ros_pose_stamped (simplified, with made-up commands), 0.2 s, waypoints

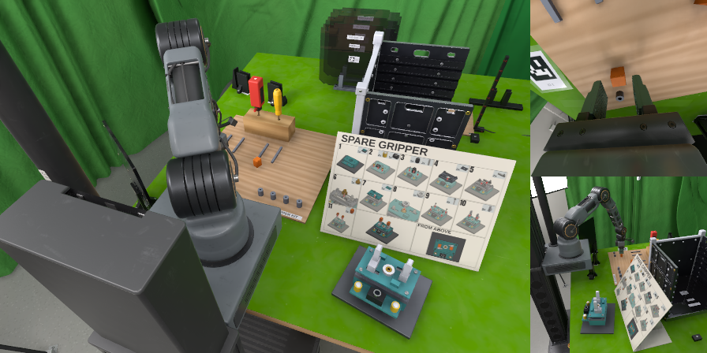R 444 239 65, 0 0 -100, -18 -98 0, 41. Base. Camera -291 -300 851, 63 31 -71, 37 -93 -7
pose: {position: {x: 0.4441, y: 0.2391, z: 0.0646}, orientation: {x: 0.996, y: -0.090, z: 0.000, w: 0.002}}
gripper: {position: 0.0414}
base: {forward: 0.0000, left: 0.0000, turn_left: 0.000}

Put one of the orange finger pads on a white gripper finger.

pose: {position: {x: 0.4441, y: 0.2392, z: 0.0465}, orientation: {x: 0.996, y: -0.090, z: 0.000, w: 0.002}}
